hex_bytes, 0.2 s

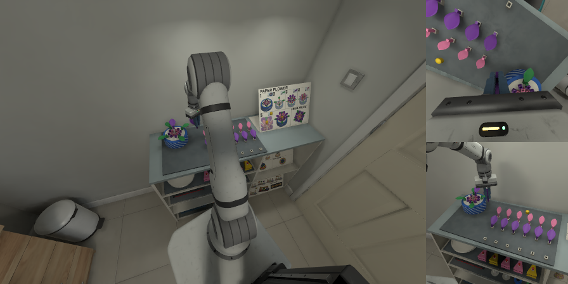R -95 555 660, 2 100 -2, -66 0 -75, 7. Camera 724, 0 73 68, 100 0 0

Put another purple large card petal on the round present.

59E9637F380581C717FFF
